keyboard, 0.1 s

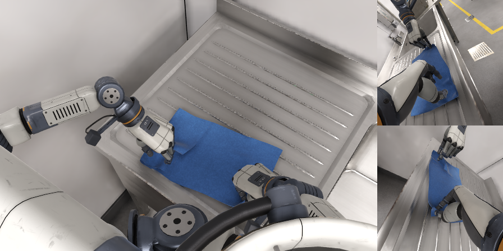R 95 826 285, 1 100 -1, -64 1 77, 0, tips 15 38 125, 17 51 126, 6 45 63, -10 43 56, -22 42 50. L -117 809 391, 0 100 -1, -89 0 46, 19, tips 15 -23 124, 16 -71 125, 6 -44 74, -10 -40 66, -22 -39 60. Camera 846, -4 86 51, 100 5 0

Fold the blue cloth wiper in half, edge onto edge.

L> d1 f3 s1 x1
